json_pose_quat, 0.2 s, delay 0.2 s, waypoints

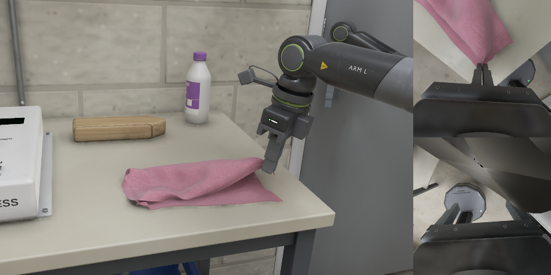R 325 -234 855, 0 0 -100, 0 -100 0, 110. L 319 415 884, 17 -2 -99, -10 -100 0, 2. Camera 129 1100 1207, 40 -84 -37, -89 -44 6
{"right": {"position": [0.325, -0.234, 0.855], "rotation": [0.001, 1.000, 0.000, -0.001], "gripper": 0.110}, "left": {"position": [0.319, 0.415, 0.884], "rotation": [0.005, 0.995, -0.049, 0.086], "gripper": 0.002}}

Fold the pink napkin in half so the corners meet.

{"right": {"rotation": [0.001, 1.000, 0.000, 0.000]}, "left": {"position": [0.305, 0.426, 0.887], "rotation": [0.006, 0.995, -0.049, 0.086], "gripper": 0.006}}
